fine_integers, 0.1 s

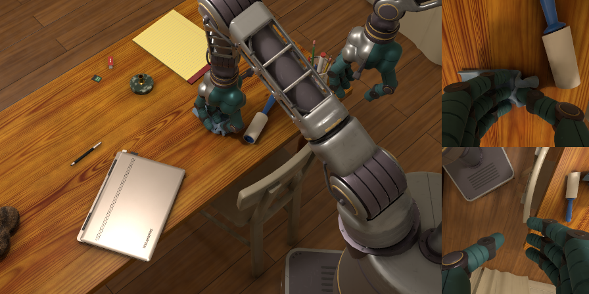R 498 137 276, 1 3 -100, 45 89 3, 46, tips 0 -38 232, 37 35 235, 0 36 234, -37 35 234. L 520 529 27, 1 1 -100, -72 -70 -1, 9, tips 0 17 228, 37 -22 233, 0 -21 232, -37 -20 232. Camera -635 497 1679, 54 2 -84, 6 -100 2
49798,13701,27594,7331,30467,443,4558,0,-3831,23207,3685,3536,23480,0,3557,23443,-3685,3539,23431,52027,52907,2657,-28838,12177,-162,936,0,1681,22769,3685,-2178,23252,0,-2085,23207,-3685,-2035,23246

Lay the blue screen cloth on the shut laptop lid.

49792,13704,27596,7328,30469,447,4532,0,-3810,23200,3685,3544,23474,0,3565,23437,-3685,3547,23424,51709,52671,2453,-28883,12194,-103,517,0,1548,22778,3685,-1948,23260,0,-1836,23214,-3685,-1791,23253
